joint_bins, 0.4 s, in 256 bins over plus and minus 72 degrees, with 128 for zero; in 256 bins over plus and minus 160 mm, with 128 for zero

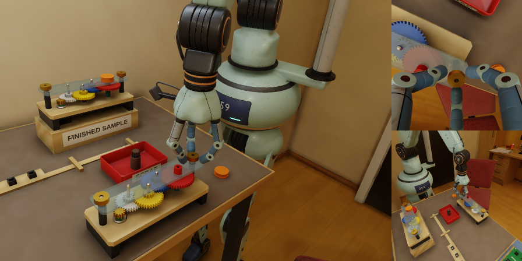R joints -16 33 107 -2 35 -148, 455 132 106, -1 0 -100, -97 25 1, 31, tips 0 -24 147, 20 12 146, -20 12 146. Torso joints 305. Base. Camera 902 434 452, -73 -49 -48, -60 80 10

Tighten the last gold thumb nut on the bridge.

128 128 128 128 128 128 36 128 132 127 125 126 128 131 126 128 128 128 128 128
